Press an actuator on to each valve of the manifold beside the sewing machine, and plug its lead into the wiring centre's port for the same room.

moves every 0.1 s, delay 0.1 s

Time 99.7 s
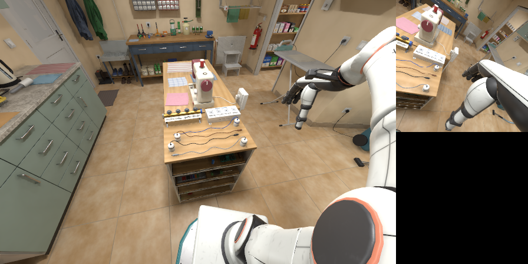C547 R600587361500600500516500599136t521485675i530648677m506649678r482650673l460647646e537531246

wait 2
Ri501500500m501500500r500485502l500497502
Ri503500500m502500500r501441491l502469509
Ri503500500m503500500r502417458l509424494
Rr503431425l510415454
Rr502470436l506447436
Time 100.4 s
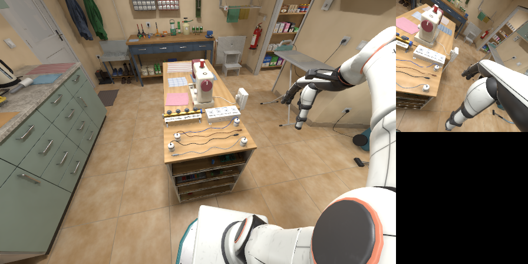C547 R600587361500600500516500599136t521485675i533648677m508649678r484572645l467586649e537531246

Rl501486452
R500500500r501500492l500501482
Ri501498501r501500497l501502492
R498502503t500506501i501491501m500494500
R495505509t500511502i500486501m500488500
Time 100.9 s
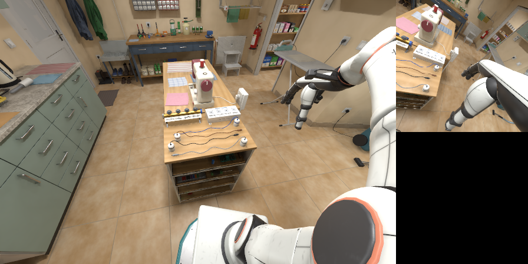C547 R600587362500600500516500599136t521484675i534647678m509649678r486557595l470555587e538531246

R492510517500501500500t500512501i500489500m500488500
R488514524t500512500i500490499m500488500
R485517528500501500500t500510500i500489500m500488500
R484520531501502500500t500511500i500488500m500488500
R483522532t500511500i500487500m500488500
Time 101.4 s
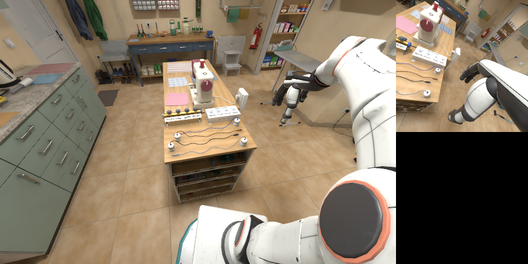C547 R595593372500600499517501598106t521502677i534628678m509631678r486557594l470555585e541530250

R482523533501501500500t500510500i500489500m500488500
R480524534501502500500t500510500i500495500m500490500
R480524533t500508500i500497500m500495500
R479523534502502500500t500502500i500497500l500500499
R480522536t500512499i500491500m500493499r500501497l500501497
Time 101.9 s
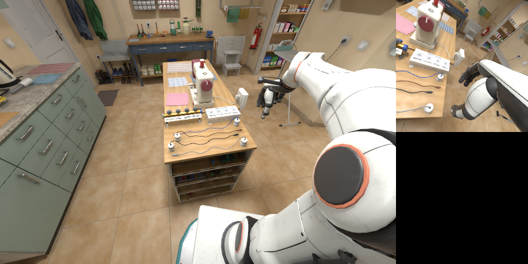C547 R585606390500600499521501598075t522518677i533614678m509614678r486557594l470555585e547530261

R481521536502501500500t500499500i500499500m500499500r499500500l501500500
R480521535502502500500t500510499i500497499m500495499r500500498l501500499
R481521533t500496500i500504500m500503500r500500502l500499501
R484518530501501500500i500503500r500500501l500500501
R488513524501501500500
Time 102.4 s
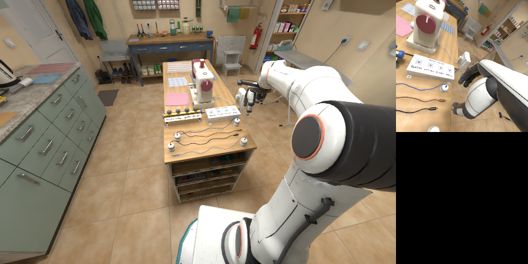C547 R574619411500600499524501597065t522524676i534610678m509611677r486557593l470555584e549533277

R491509517502501500500t500498500
R495504509
R498501503
hold
hold
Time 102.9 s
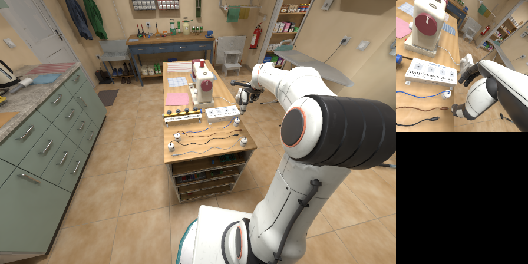C547 R570623418500600500525500597071t521521676i534612678m509613677r486557594l470556585e550536284

hold
hold
hold
R501498498
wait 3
R501502500500503500500t500504500i500497500m500497500
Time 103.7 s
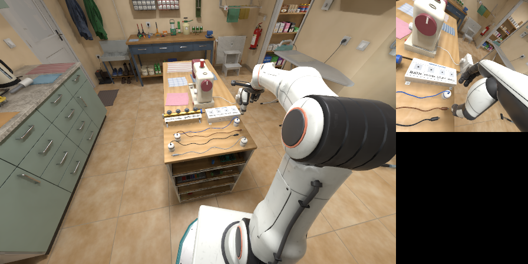C547 R570623418500600500525500597071t521520676i534612678m509613677r486557594l470556585e550535284

R501506502500506500500t500505500i500495500m500496500
R501512505500509500500t500505500m500496500
R502517506500511499500t499500500i501500500m500501500
R502521507500513499500t500507500i500497500m500497500r500500498l500500499
R501523508500515499500t500501500i500498500m500498500r500501500l501500500
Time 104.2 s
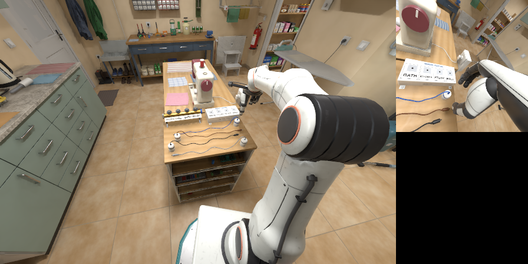C547 R571628420500600500537500593062t521525676i534608678m509609677r486557594l470556585e549537288

R501524508500516499500t501505500i499497500r500500499l500500499
R501524507500516499500t500498500i499500500m500499500r500500501l500500501
R502522505500515499500i500501500
R501519505501513499500
R501514504501510499500i501500500l501500500
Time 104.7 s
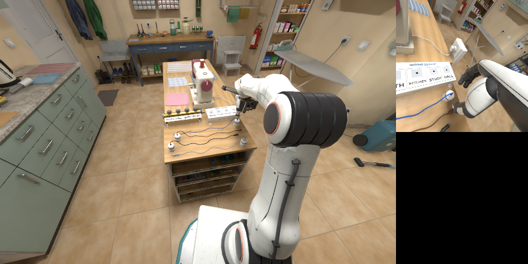C547 R572641424500600500562500578058t521527677i533606678m509606677r486557594l469556585e548541297

R500509502500507500500
R500504501
hold
hold
hold
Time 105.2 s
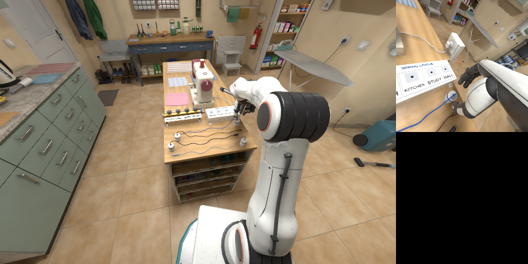C547 R572645426500600500570500571058t521527677i534606678m509606677r486557594l470556585e547544301

R499503499
R499507499
R499511500
R500514500
R500517500
R501518499
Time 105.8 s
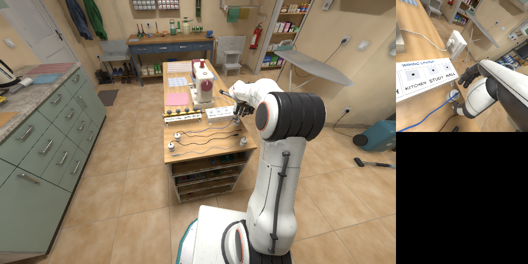C547 R572650426500600500570500571058t521526677i534606678m509606677r486557594l470556585e547545303

R501517499
R500515499
R500511500
R500508500
R501504500
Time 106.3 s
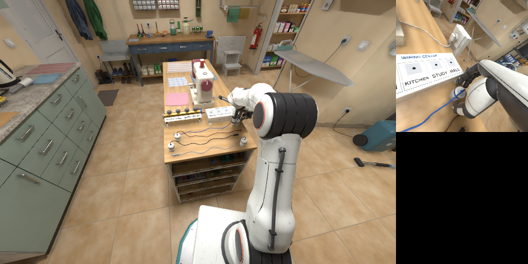C547 R572659426500600500570500571058t521526677i534606678m509606677r486557594l470556585e547547307

hold
hold
hold
R499499500t500505500i500495500m500496500
R498499501
Ri500495500m500496500
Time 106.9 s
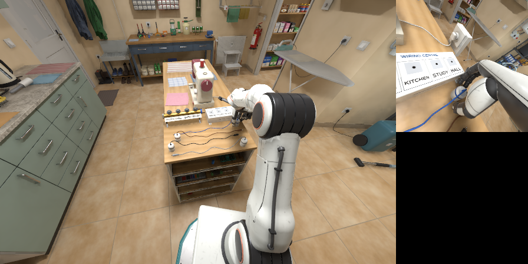C547 R572661426500600500570500571058t521527677i534606678m509606677r486557594l470556585e547548307

Rt500504500i500495500m500496500
Rt500504500i500495500m500496501
Rt500504500i500495500m500496501
Rt500504500i500495500m500496500
Rt500504500i500495500m500494500
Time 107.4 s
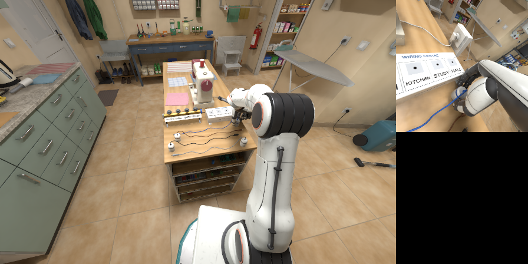C547 R571661427500600500570500571042t522534677i534596678m508599678r486557594l470556585e547548308

Rt500504500i500495500m500495500
Rt500504500i500495500m500495500
Rt499500500i499500500m500499500
Rt501512497i499495498m500494497r500500498l500500498
R500499499t502525492i498489496m500489495r500500496l500500496
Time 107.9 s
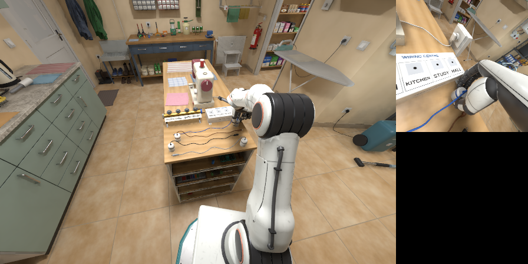C547 R571661427500600500570500571033t522538677i534591678m508593678r486557594l470556585e547548308

R499493498t503535488i498484494m500484493r500500496l501500496
R498486498t503533489r500500496l501501496
R498477497i497483495m499484494r500500496l501501496
R498472497r500500496
R496467497500499500500r500501496l500501497
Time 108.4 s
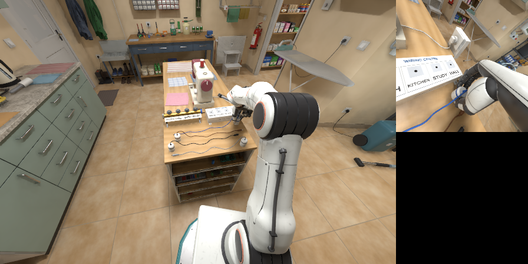C547 R570654426500600500570500571029t522541676i534590678m508592677r486557587l470557578e547546305

R492467496500497500500r500501496l500501497
R484472495500492500500
R475478494500487500500r499501497l500501497
R471482493500484500500
R471484491500484500500r499502498l500501498
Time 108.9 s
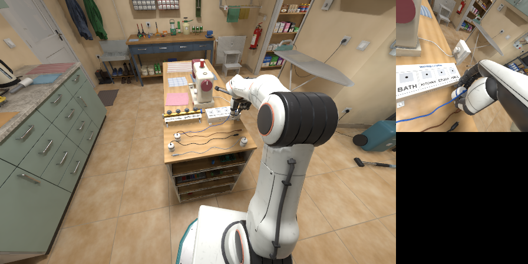C547 R562640424501600501559499581029t522541676i533590678m508591678r486558582l469558574e545541297

R472484491500484500500
R474484492500484501500
R475484491499485501500t502532489r500502498
R474483491500484501500t503534489i498482495m500483494
R473484491500484501500
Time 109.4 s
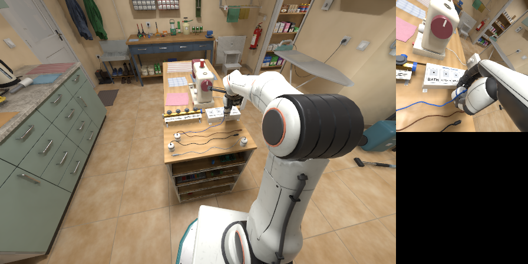C547 R547632420502600500533499594029t522541676i534590678m508591678r486560580l469559572e543537288

R474486491500484501500
R473488493499484501500t503535488i497481494m500482493
R472489496499485501500
R469491498500485502500
R468495500500485502500
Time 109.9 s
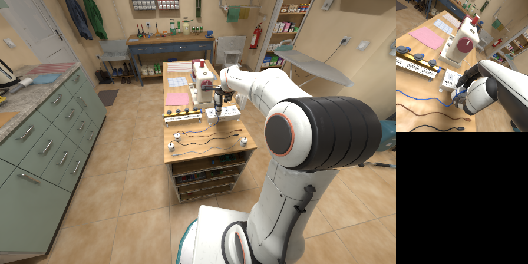C547 R531625417502600501503499600029t522540676i535589678m509591678r486561579l469559572e542535283

R468496502500484501500
R467496503500484501500
R467498503500485501500
R467498502500484501500
R469497502500484502500
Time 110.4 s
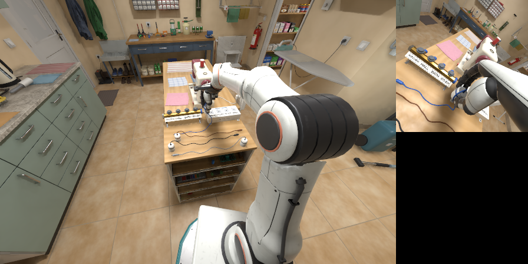C547 R513624419502600501474500596029t522540676i535589678m509591678r486561579l469559572e540536287

R470496502500485502500
R469496503500485501500
R467497503500484501500
R469496503500485501500
R469496503500485502500
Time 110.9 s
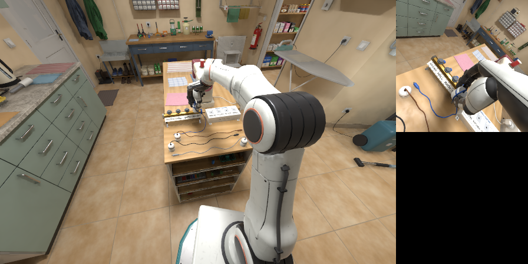C547 R495622420502600501447500584029t522540676i535589678m509591678r486561579l469559572e537540294

R469498506500484502500
R471502510500484501500
R471504514500485501500
R471504516500485501500
R472505517500486501500
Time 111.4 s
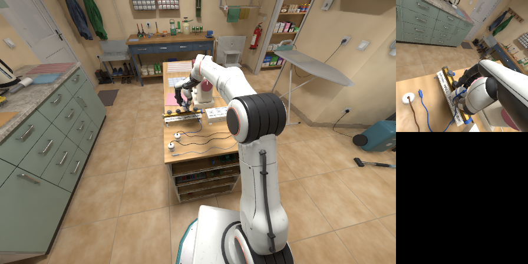C547 R478623426501600501424501565029t522540676i535589678m509591678r486561579l469559572e532548306

R475505515500488501500
R480504513500490502500
R486502510500493502500
R493500505
hold
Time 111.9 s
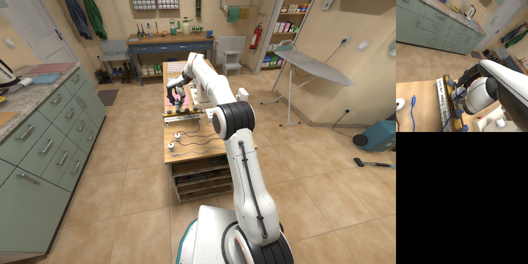C547 R467626433501600500413501549029t522540676i535589678m509591678r486561579l469559572e526563321

hold
hold
hold
hold
R501501502
R500505505
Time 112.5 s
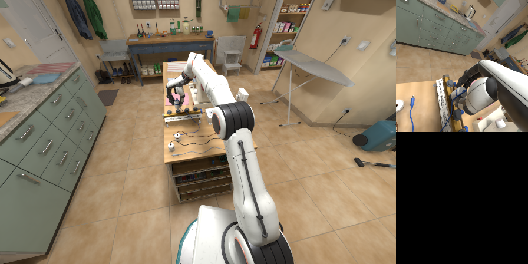C547 R466626433500600500413500550029t522540676i535589678m509591678r486561579l469559572e526564321

R499510506
R498512505
R498511503501499500500
R500508501
R501503499
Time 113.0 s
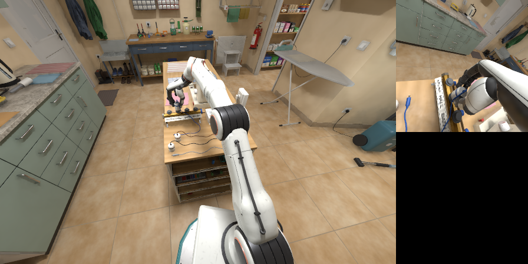C547 R465632436500600500413500549029t522540676i535589678m509591678r486561579l469559572e525568324

hold
hold
hold
R502500498
R502502498
R502502498
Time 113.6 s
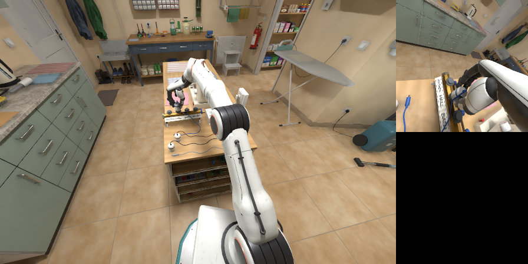C547 R465633436500600501413500549029t522540676i535589678m509591678r486561579l469559572e525568324

R502502498
R502503499
R501503499
R501503499
R502501499
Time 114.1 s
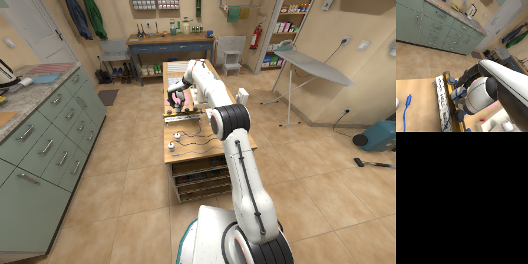C547 R466635436500600500413500549029t522540676i535589678m509591678r486561579l469559572e525568324

R502502499
R501503499
R501504499
R501498499
hold
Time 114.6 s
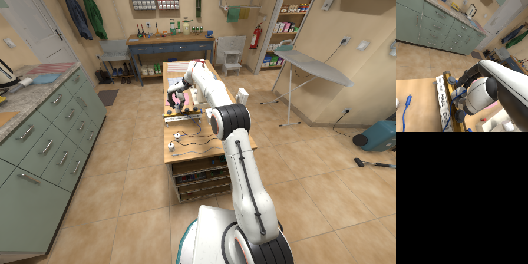C547 R466635436500600501413499549029t522540676i535589678m509591678r486561579l469559572e525568324

R502498500
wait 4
R502499500
hold
R502500500
R502501500
R502502501
R502503501
hold
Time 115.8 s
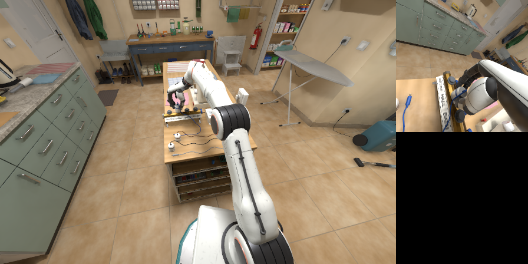C547 R466635436499600501413499549029t522540676i535589678m510591678r486561579l469559572e525568324

R502504501
R502505501
R502506500
hold
R503507500
R503508501
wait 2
R502507501
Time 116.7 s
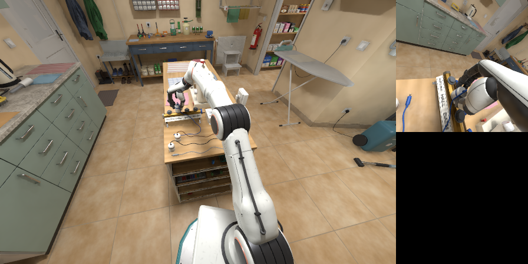C547 R465635436499600501413499549029t522540676i535589678m510591678r486561579l469559572e525568325

R503505500
R503502500
R502500501
R502499501
R501497500
R502496500
R502495500
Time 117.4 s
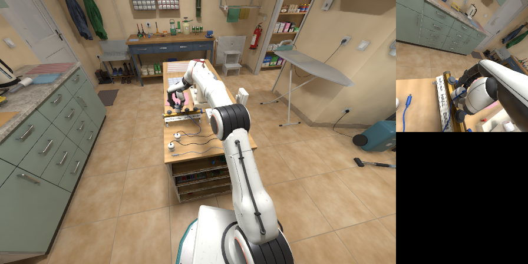C547 R466635436500600500413500549029t522540676i535589678m510591678r486561579l469559572e525568324

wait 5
R501498499500500500500
hold
hold
hold
R501498499
hold
hold
hold
R501499499i496483494
Rt501523493i497491497m499491496r500499502l501499502
Rt500502499i499506500m499505499r500498505l501498507
R501499499500500500500t499489500i500513500m500514500r500497512l502496508
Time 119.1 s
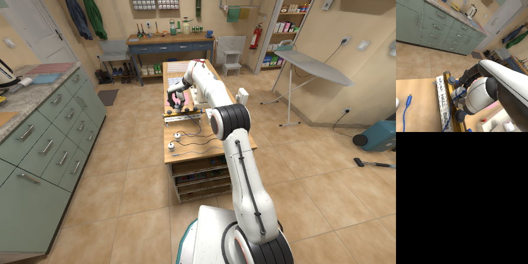C547 R466635436500600500413499549029t522540676i535589678m509591678r486561580l469559573e525568324

Rt499487500i500516500m500515500r500498507l501498509
Rt499486500i499512500
Rt500495500i499505500m500502500r500500503l500500503
Ri499500500l500500502
Rt500502500i500499500r500500503l500500501
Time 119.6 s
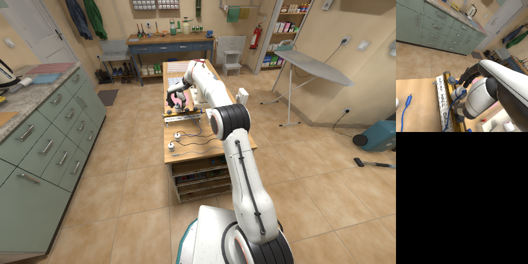C547 R466635436500600500413500549059t521526676i534606678m509607678r486557590l470555584e525568324

Rr500500502
hold
hold
R501489499
R501479499
R500469499
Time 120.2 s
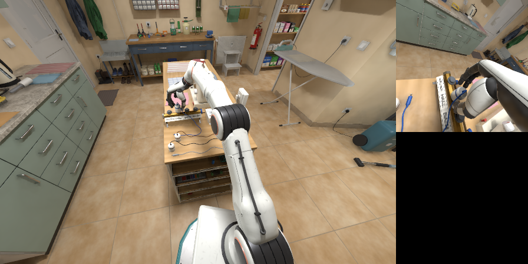C547 R466634436500600500413500549056t521528676i534605678m509605678r486557594l470555585e525568324

R499466498500501500500
R499463492500503500500
R501462486500504500500
R503475479500506500500
R503493475500508499500
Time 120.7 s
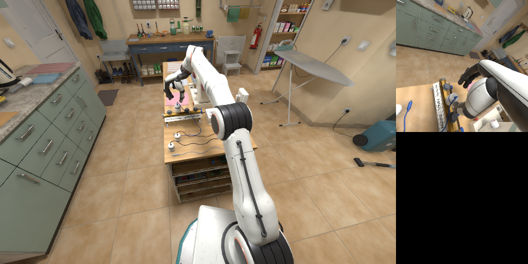C547 R465616433499600501415499552056t521528676i534605678m509605678r486557594l470555585e526564321

R502502473500509499500
R502502468500511500500
R503502463500513500500
R502503458500514500500
R502505457500514499500
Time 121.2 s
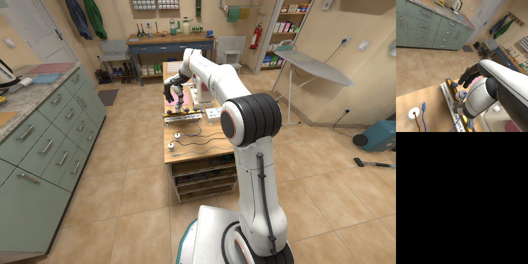C547 R466616418499600501427499568056t521528676i534605678m509605678r486557594l470555585e529545301

R502513458500513499500
R503523463500511499500
R503532469499509499500
R503536473499508499500
R503535480499506499500
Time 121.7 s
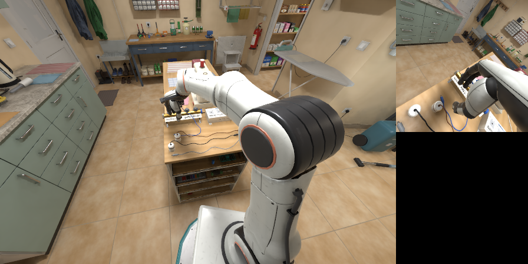C547 R467624399500600501443499582056t521528676i534605678m509605678r486557594l470555585e532535281

R503535487499504500500
R502531494
R501525498
R500515500
R501506499
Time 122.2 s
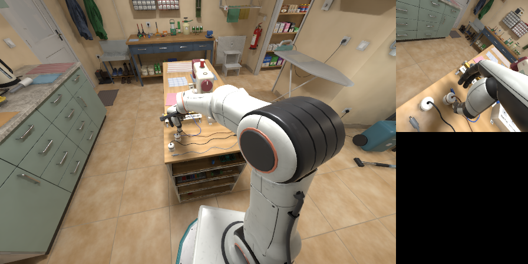C547 R468643392500600500450500587056t521528676i534605678m509605678r486557594l470555585e531535281

R501500499
R501498499501500500500
hold
hold
R501504499
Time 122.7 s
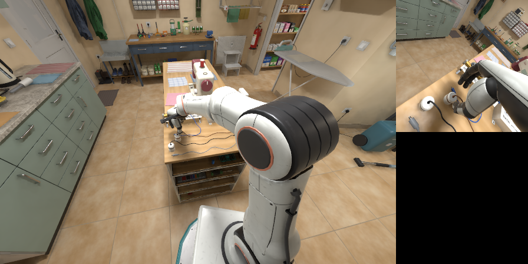C547 R468645392500600501450500587056t521528676i534605678m509605678r486557594l470555585e531536282

R502510498
R502517498
R501521498
R501525498
R500523499
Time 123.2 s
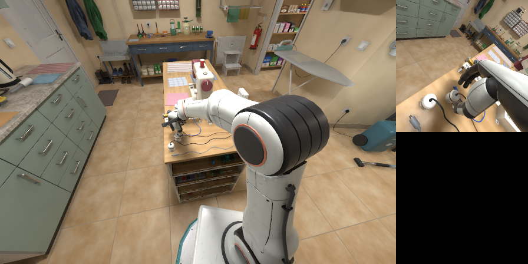C547 R468651392500600500450500587056t521528676i534605678m509605678r486557594l470555585e530537285

R500518499
R500512498
R500505498
R501501498
R501499499
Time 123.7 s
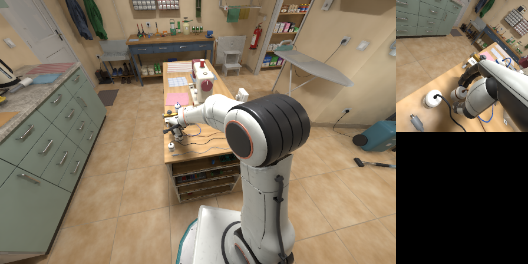C547 R468661391500600500450500587056t521528676i534605678m509605678r486557594l470555585e528539288

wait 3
Rt500504500i500495500m500495500
hold
Ri500495500m500495500
Rt500503500i500495500m500495500
Rt500503500i500495500m500495500
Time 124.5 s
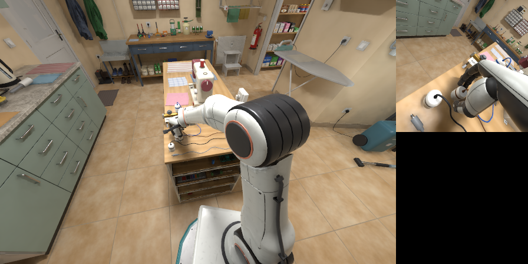C547 R468661391500600501450500587048t521531676i534600678m509600678r486557594l470555585e528539288

Rt500503500i500495500m500495500
Rt500503500i500495500m500495500
Rt500503500i500495500m500495500
Rt500504500i500495500m500495500
Rt500504500i500498500m500495500
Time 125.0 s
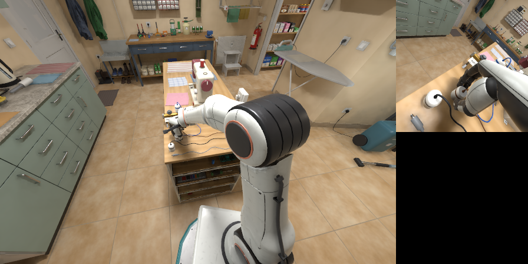C547 R468661391500600501450500587036t521535676i534592678m509592678r486557594l470555585e528539288

Rt500499500i500500499m500499500
Rt501512498i499493498m500495498r500500498l500500498
Rt502525493i498487496m499489495r500500496l501500496
Rt503535489i497482495m499484493r500500496
Rr500500496l501501496
Rt504533489i497482494m499484493r500500496l501501496
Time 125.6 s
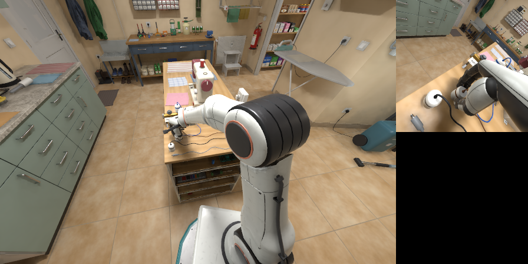C547 R468661391500600501450500587030t521539676i534590678m509589678r486557590l470555581e528539288

Rr500501496
Rr500501496l500501497
Rm500484493r500501496l500501497
R501496499
R501489499500499500500r499501496l500501497
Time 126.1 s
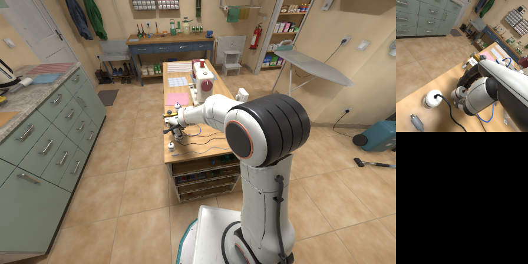C547 R468661391500600501450500587029t521539676i533590678m508589678r486558584l470557576e528539288

R501480499
R501472499
R503466498r500502499l500501499
R507462497499500500500
R514463500499503500500
